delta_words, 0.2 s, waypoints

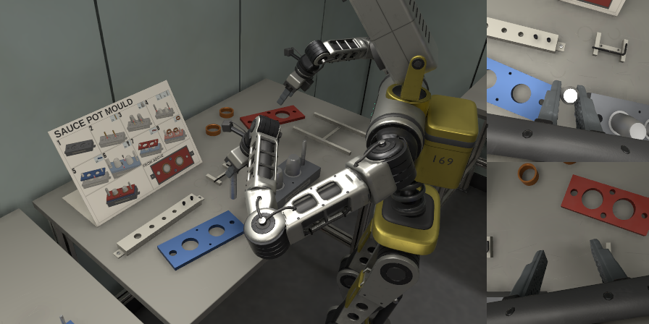R 150 760 1392, -40 88 25, 54 0 84, 60. L -24 785 1010, -39 86 33, 66 1 75, 20. Base. Camera 944, 0 60 80, 100 -1 0

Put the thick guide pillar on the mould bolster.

R right 0 ccw 1 L right 51 down 1 away 23 cw 3 close 19 B500500500
